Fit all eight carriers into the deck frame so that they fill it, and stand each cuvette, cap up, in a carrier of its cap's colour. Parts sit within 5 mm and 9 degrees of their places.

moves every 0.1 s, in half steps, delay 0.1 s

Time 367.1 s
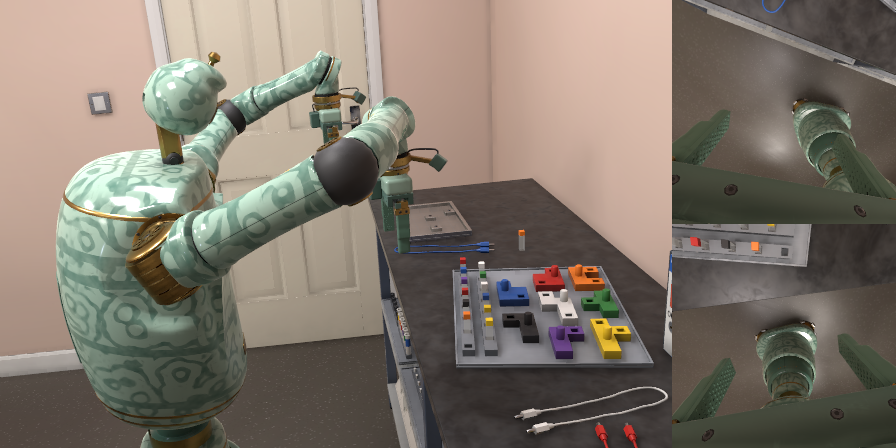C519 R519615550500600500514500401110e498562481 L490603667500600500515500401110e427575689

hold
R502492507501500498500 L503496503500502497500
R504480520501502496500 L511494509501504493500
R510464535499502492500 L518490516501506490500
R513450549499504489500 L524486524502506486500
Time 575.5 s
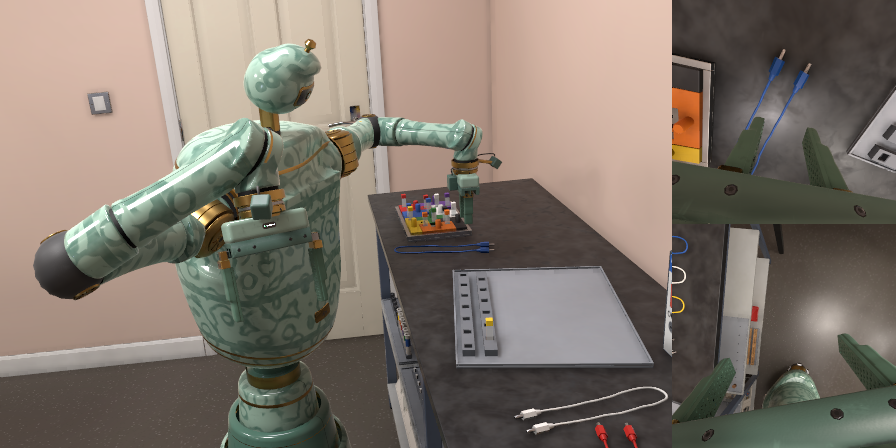C519 R472604465511595472407500464110e402583470 L576654672500600501503501400042e524597718

L535500377500504500500
L527498375
L519498374498504499500
L512498373498504499500
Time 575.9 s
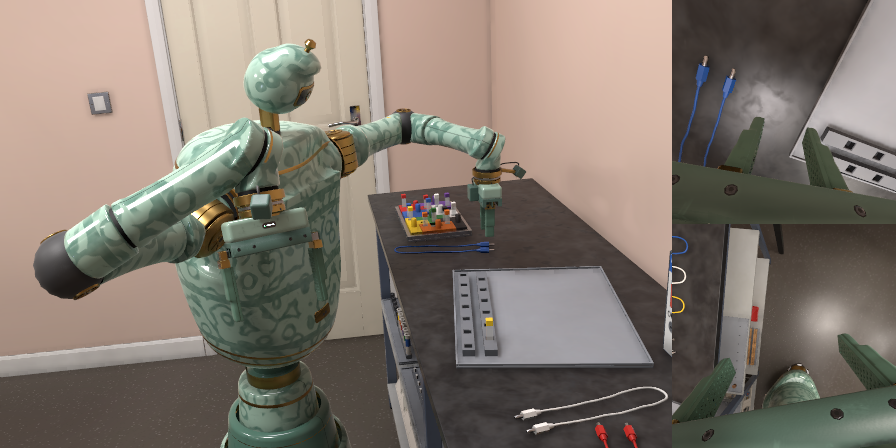C519 R472604465511595472407500464110e402583470 L583654646499600502501502400042e545594703

L504500374498506499500
L495500371497506500500e567484407
L488498373497506500500
L481496375498506499500
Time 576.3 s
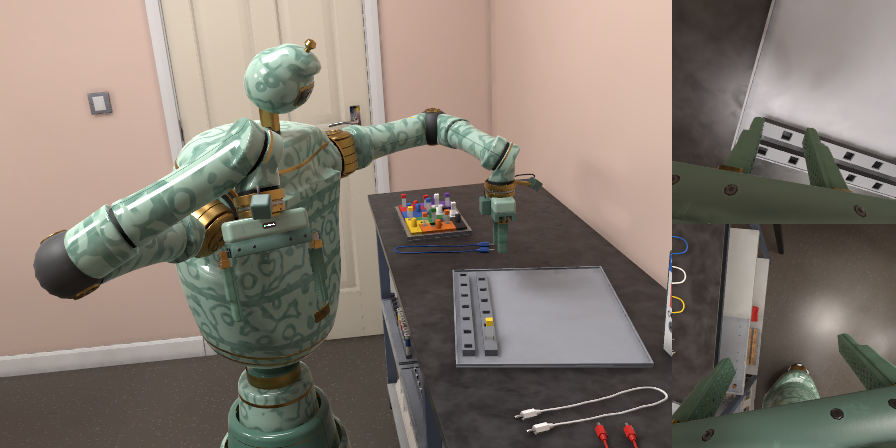C519 R472604465511595472407500464110e402583470 L584654620499600501497501400042e560592684

L476498376498506499500
L470500376498506499500
L464500379498506499500
L459498380498506499500
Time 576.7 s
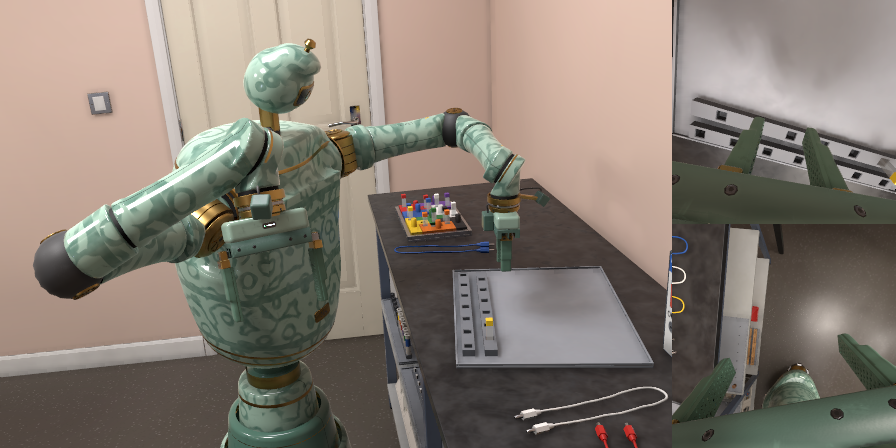C519 R472604465511595472407500464110e402583470 L579654593500600501493501400042e568590660

L456498380498506499500
L456498385498506499500
L460500397497506500500
L464504410
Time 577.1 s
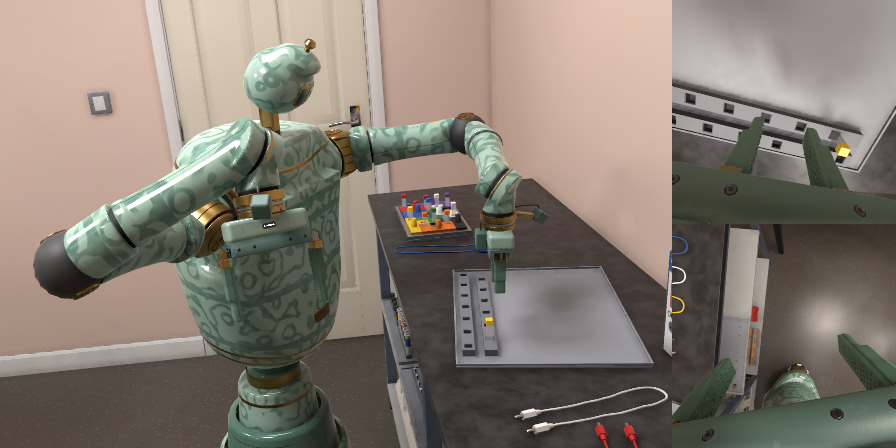C519 R472604465511595472407500464110e402583470 L570654569500600501489501401042e569589637

L469508428497504497500
L478512446497504497500
L486516467
L493514483
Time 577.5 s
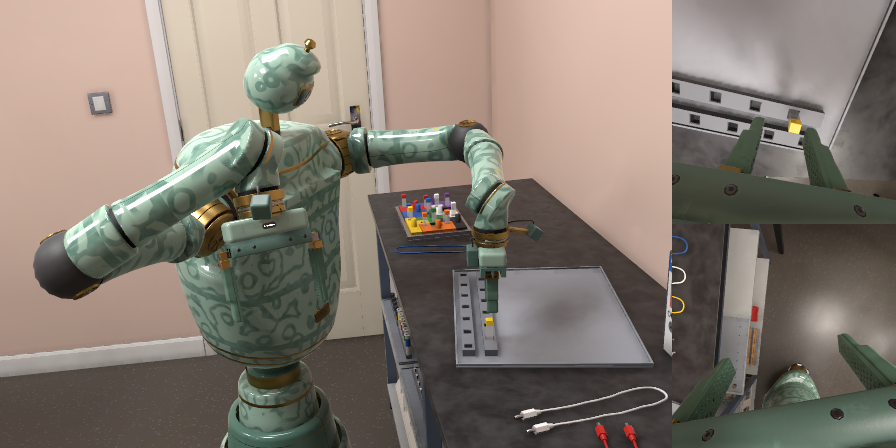C519 R472604465511595472407500464110e402583470 L564657555500600500486500401042e567591625

L500506494
hold
hold
hold
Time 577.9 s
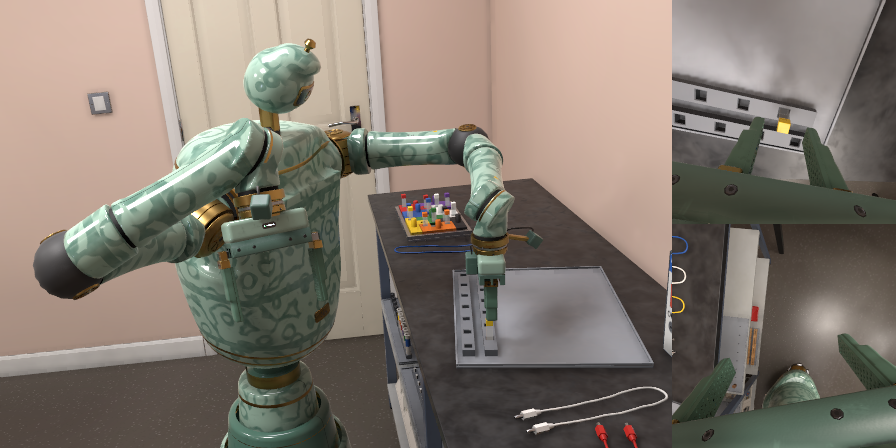C519 R472604465511595472407500464110e402583470 L563658553500600500486500401042e566592625

L500508503
L500520503
L499532502
L500536500
L500528500
